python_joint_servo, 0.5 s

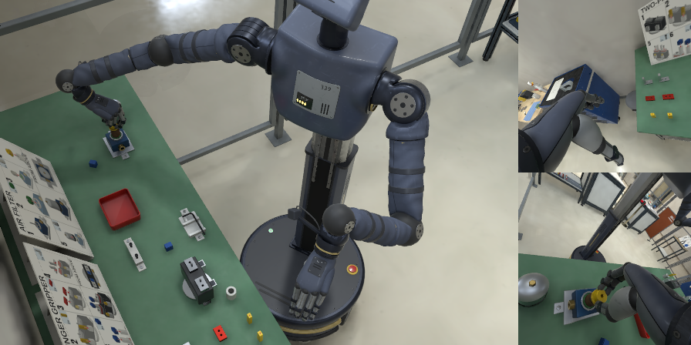R joints -3 61 15 46 75 -112 -157, 226 -657 116, 0 -1 -100, -38 92 -1, 17, tips 15 29 124, 24 62 125, 5 61 125, -10 42 56, -22 42 51. L joints 34 22 -19 114 20 -102 27, 555 198 304, 0 0 -100, -100 0 0, 96, tips 15 12 123, 21 -106 124, 4 -106 125, -13 -107 122, -28 -104 102. Torso joints 939. Base. Camera 1195 387 1658, -53 -27 -80, -48 88 2
right.servo_j([-0.050, 1.073, 0.263, 0.797, 1.313, -1.958, -2.744])
right.gripper.move(0.017)
right.move_thumb(0.015, 0.029, 0.124)
right.move_index(0.024, 0.062, 0.125)
right.move_middle(0.005, 0.061, 0.125)
right.move_ring(-0.010, 0.042, 0.056)
right.move_little(-0.022, 0.042, 0.051)
left.servo_j([0.591, 0.392, -0.340, 1.993, 0.356, -1.788, 0.464])
left.gripper.move(0.096)
left.move_thumb(0.015, 0.012, 0.123)
left.move_index(0.021, -0.106, 0.124)
left.move_middle(0.004, -0.106, 0.125)
left.move_ring(-0.013, -0.107, 0.122)
left.move_little(-0.028, -0.104, 0.102)
torso.move(0.939)
base.move(0.000, 0.000, 0.000)

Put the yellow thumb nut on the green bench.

right.servo_j([-0.068, 1.166, 0.047, 0.874, 1.429, -1.919, -2.887])
right.gripper.move(0.002)
right.move_thumb(0.019, 0.059, 0.112)
right.move_index(0.022, 0.049, 0.120)
right.move_middle(0.005, 0.047, 0.118)
right.move_ring(-0.011, 0.042, 0.057)
right.move_little(-0.021, 0.041, 0.052)
left.servo_j([0.591, 0.392, -0.339, 1.993, 0.358, -1.788, 0.464])
